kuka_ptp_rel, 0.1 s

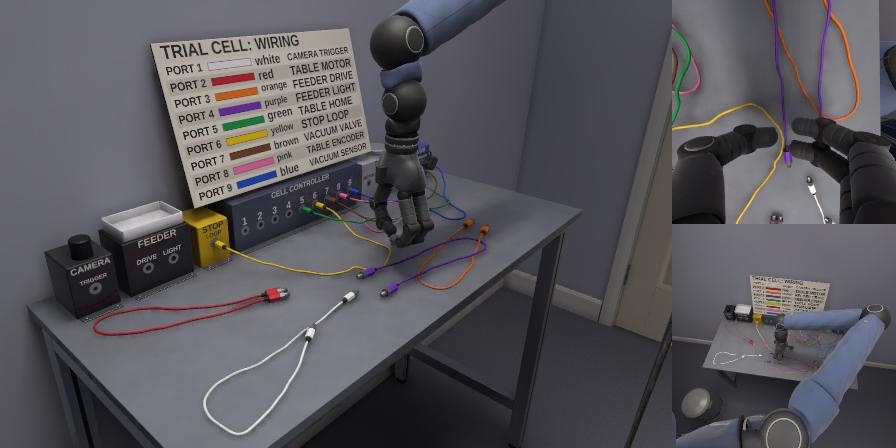R joints 89 60 -114 124 -70 -15 12, 551 -346 59, 0 -1 -100, -77 63 -1, 14, tips 0 -19 158, 15 18 160, -15 17 160. Torso joints 789. Camera 329 552 505, 33 -85 -41, -93 -36 0

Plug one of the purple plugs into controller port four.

PTP_REL {A1 -0.73, A2 0.37, A3 -0.30, A4 -0.23, A5 0.54, A6 -0.86, A7 -1.81}
GRIP(13.7)
